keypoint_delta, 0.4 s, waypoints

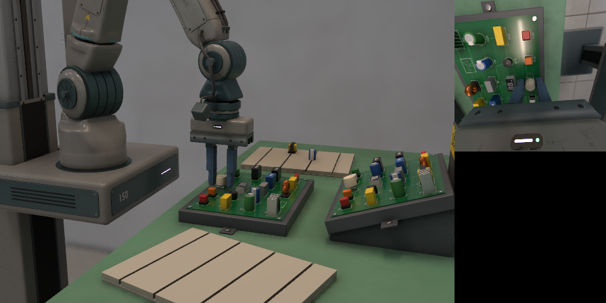R -9 283 927, 0 100 1, -94 -1 33, 25. Camera 327, 0 24 97, 100 -1 0

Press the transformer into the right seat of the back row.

R510472518
